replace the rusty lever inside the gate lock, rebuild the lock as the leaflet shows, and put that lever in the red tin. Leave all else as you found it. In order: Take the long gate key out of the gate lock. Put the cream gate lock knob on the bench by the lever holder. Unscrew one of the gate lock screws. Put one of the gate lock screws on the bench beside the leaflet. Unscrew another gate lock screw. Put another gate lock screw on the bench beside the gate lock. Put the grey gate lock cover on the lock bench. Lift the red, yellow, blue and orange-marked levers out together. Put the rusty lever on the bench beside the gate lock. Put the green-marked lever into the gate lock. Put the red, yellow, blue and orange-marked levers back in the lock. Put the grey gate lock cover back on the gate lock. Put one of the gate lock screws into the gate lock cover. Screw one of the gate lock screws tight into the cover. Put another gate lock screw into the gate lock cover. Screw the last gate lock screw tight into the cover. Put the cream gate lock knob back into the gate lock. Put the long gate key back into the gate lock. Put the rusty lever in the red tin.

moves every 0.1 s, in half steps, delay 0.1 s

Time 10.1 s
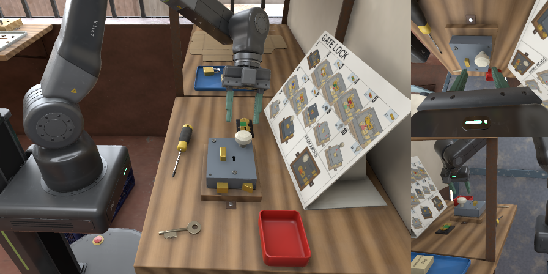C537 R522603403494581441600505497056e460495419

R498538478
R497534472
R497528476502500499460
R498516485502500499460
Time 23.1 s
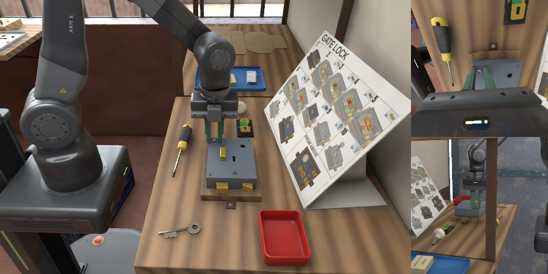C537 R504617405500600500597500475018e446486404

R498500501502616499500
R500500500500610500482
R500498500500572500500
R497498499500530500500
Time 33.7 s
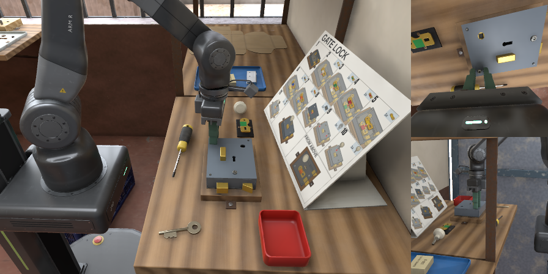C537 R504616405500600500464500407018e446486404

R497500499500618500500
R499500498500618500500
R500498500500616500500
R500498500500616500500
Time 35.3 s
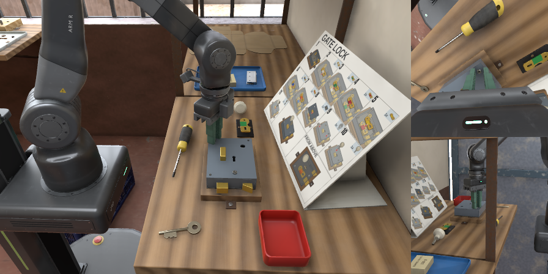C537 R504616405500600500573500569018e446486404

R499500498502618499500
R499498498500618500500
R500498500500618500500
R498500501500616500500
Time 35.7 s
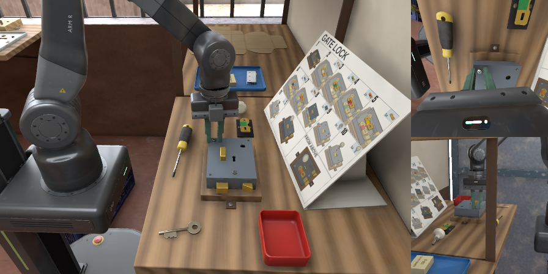C537 R504616405500600500599500486018e446486404

R498500501500616500500
R497500499500610500482
R499498498500572500500
R499498498500530500500
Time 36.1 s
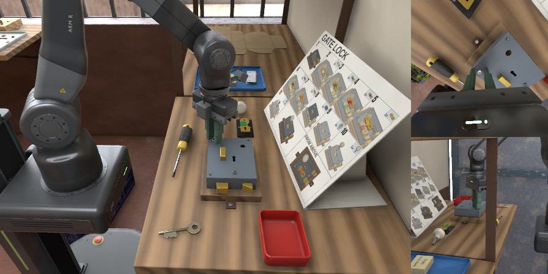C537 R504616405500600500557500418018e446486404

hold
hold
hold
hold
R500500500500452500500
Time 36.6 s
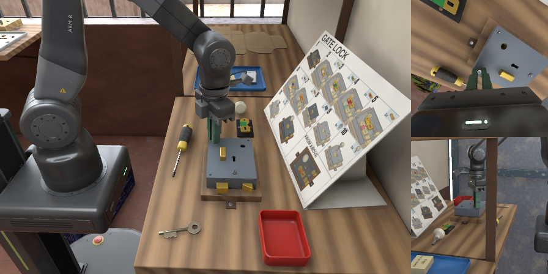C537 R504616405500600500551500414009e446486404

R500500500500402500500
R500500500500384500500
R500500500500382500500
R499500498502382499500
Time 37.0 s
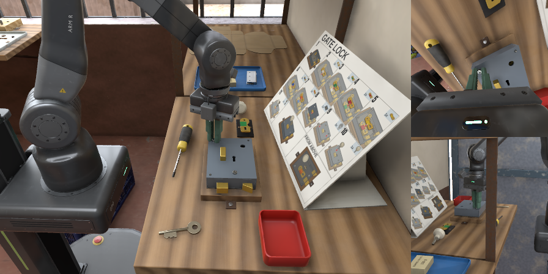C537 R504616405500600500598500478009e446486404

R499500498502382499500
R499500498500384500500
R499500498499384498500
R499500498500382500500
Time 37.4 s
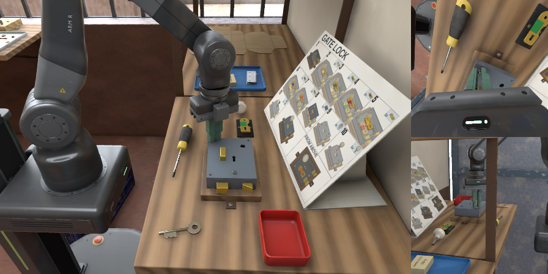C537 R504616405500600500578499562009e445486404

R499500498500382500500
R499500498500382500500
R499500498499382498500
R499500498499384498500
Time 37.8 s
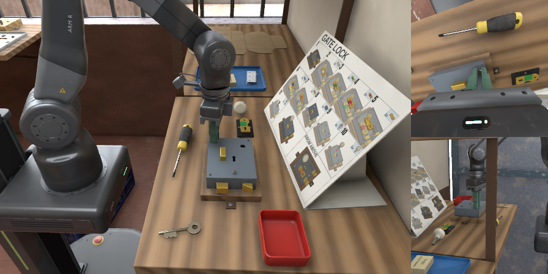C537 R504616405500600500499500600009e445486404

R499500498500384500500
R499500498498382501500
R499500498499382498500
R499500498500382500500
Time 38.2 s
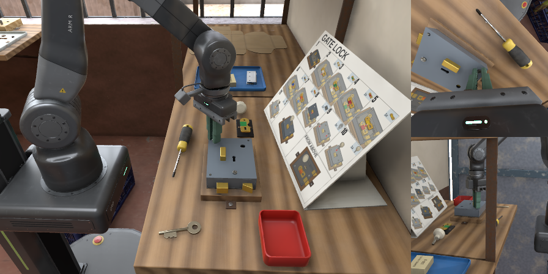C537 R504616405500600500422500562009e445486404

R499500498500382500500
R499500498499382498500
R499500498499384498500
R499500498500384500500
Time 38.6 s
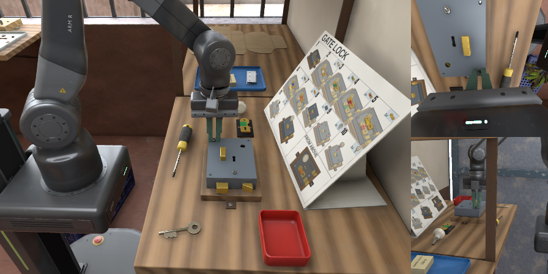C537 R504616405500600500403500478009e445486404

R499500498500382500500
R499500498500382500500
R499500498500382500500
R499500498500384500500
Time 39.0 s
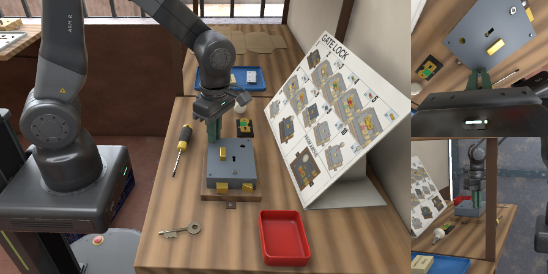C537 R504616405500600500457500410009e446486404

R499500498499390498510
R499500498500428500509
R499500498500470500500
hold
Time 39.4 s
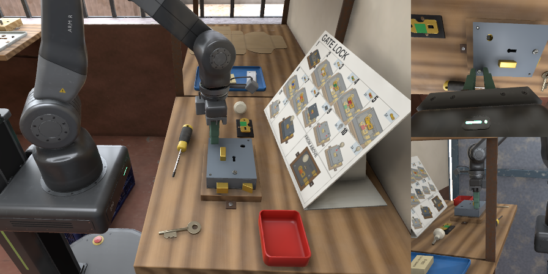C537 R504616405500600500511500401018e446486404

R498498501
hold
hold
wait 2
R499500498500548500500
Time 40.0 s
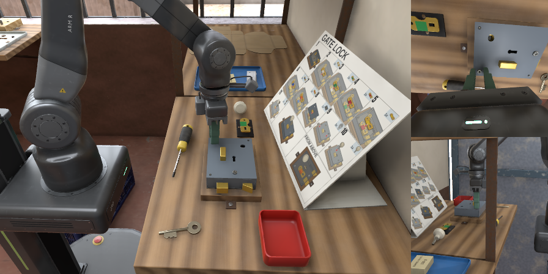C537 R504616405500600500511500401018e445486404

R499500498500598500500
R500500500500616500500
R498498501500618500500
R497498499500616500500
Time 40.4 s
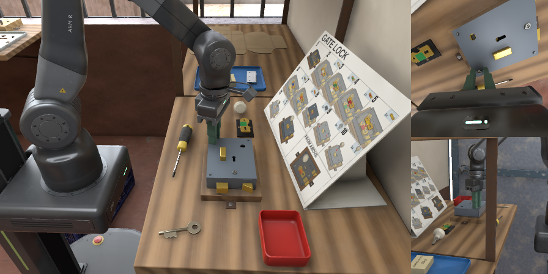C537 R504616405500600500444500417018e445486404

R499500498500616500500
R499500498500618500500
R500500500500618500500
R498498501500616500500
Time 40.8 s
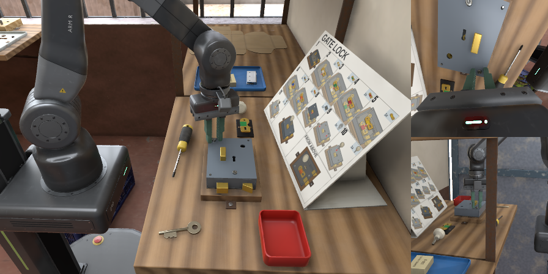C537 R504616405500600500400500492018e446486404

R498498501500616500500
R497500499500616500500
R499500498500616500500
R499500498500618500500
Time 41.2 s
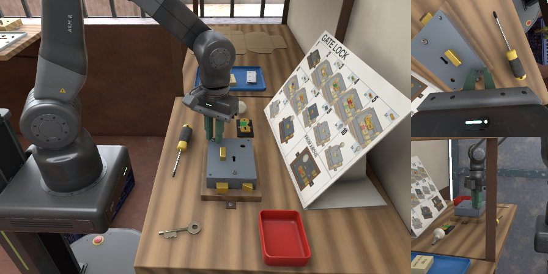C537 R504616405500600500431500572018e445486404

R499498498500618500500
R500498500500616500500
R500500500500616500500
R497500499500618500500
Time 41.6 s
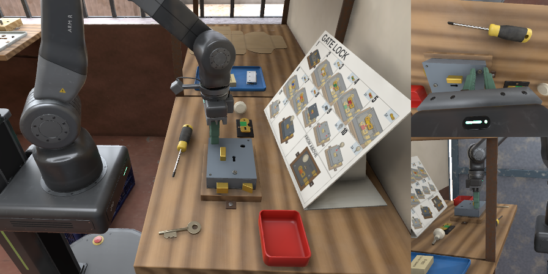C537 R504616405500600500513500599018e446486404

R497500499500618500500
R498498501500616500500
R500498500500616500500
R499500498500616500500
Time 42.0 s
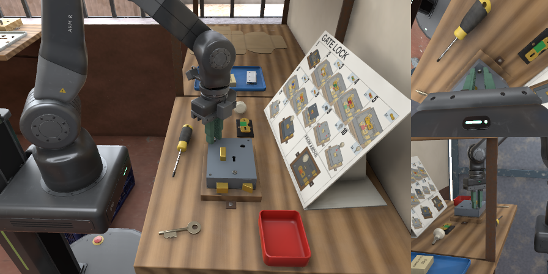C537 R504616405500600500586500552018e445486404

R499500498500610500482
R497500499500572500500
R497498499502530499500
hold
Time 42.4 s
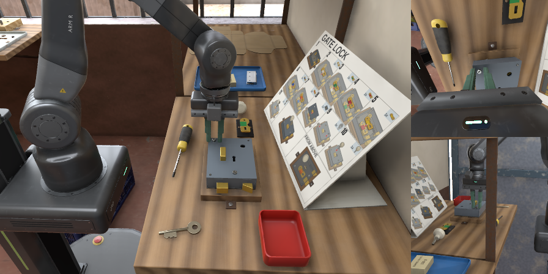C537 R504616405500600500599500489018e445486404

R500500500
hold
hold
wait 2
R500500500500452500500
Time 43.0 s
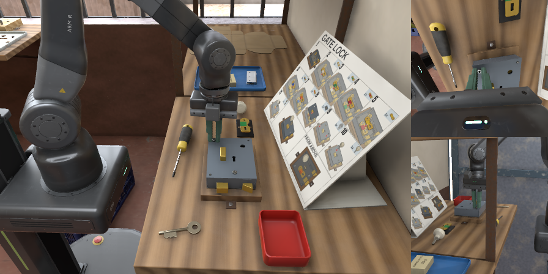C537 R504616405500600501599500487009e445486404

R498500501499402498500
R498500501499384498500
R498500501500382500500
R499500498500384500500
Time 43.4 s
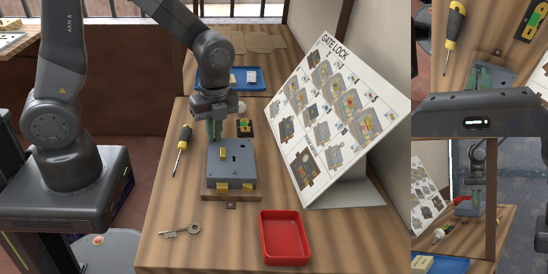C537 R504616405501600500584499555009e445485404

R499500498500384500500
R500500500498382501500
R500500500498382501500
R500500500500384500500
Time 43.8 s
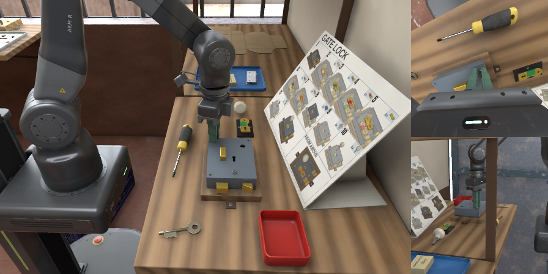C537 R504616405500600500510500600009e445486404

R500500500502384499500
R500500500500382500500
R500500500500382500500
R500500500500384500500
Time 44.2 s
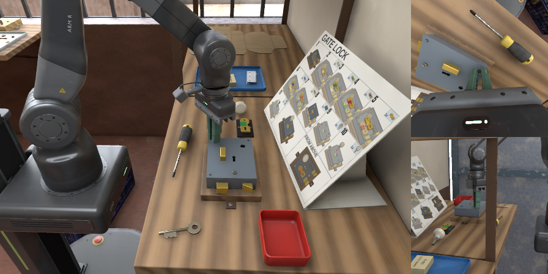C537 R504616405500600500429500570009e445486404

R500500500500384500500
R500500500502382499500
R500500500502382499500
R500500500500382500500
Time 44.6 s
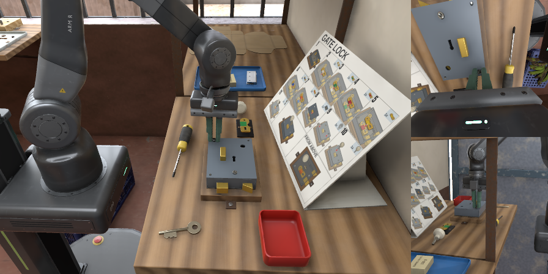C537 R504616405500600500401500488009e445486404

R498500501499382498500
R497500499499384498500
R499500498500384500500
R500500500501384502500
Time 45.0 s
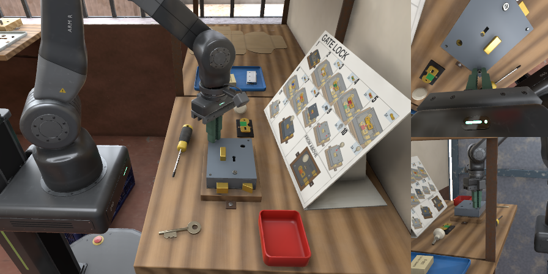C537 R504616405500600500447500415009e445486404

R500500500500390500500
R497498499502428499500
R497496499502470499500
R499496498500492500500
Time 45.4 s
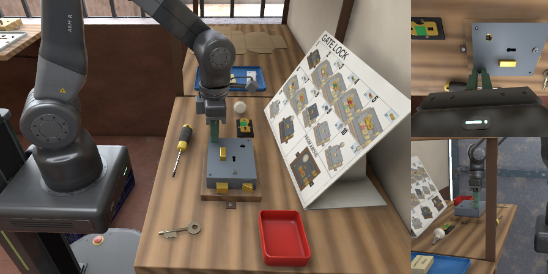C537 R504616405500600500510500400009e445485404

hold
hold
hold
R498480501
